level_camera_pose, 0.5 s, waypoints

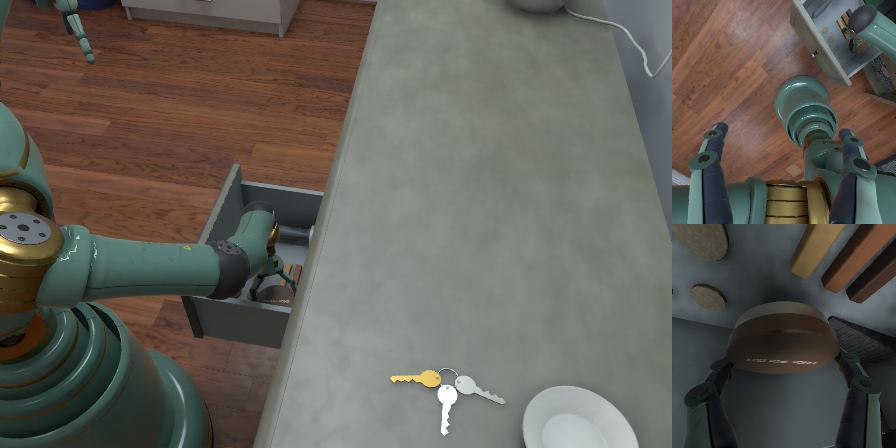R -101 928 614, 17 82 -55, 95 0 30, 74, tips 0 -43 97, 0 42 97. L -388 467 781, 0 100 0, 57 0 -82, 83, tips 0 50 96, 0 -49 97. Camera 978, 1 75 66, 100 -2 0
R475732403517582445595500530074t500500500i500500500 L403617445500600500557500418083t500500500i500500500

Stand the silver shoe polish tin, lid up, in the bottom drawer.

R475740402518582445595499530061t500502500i500496500
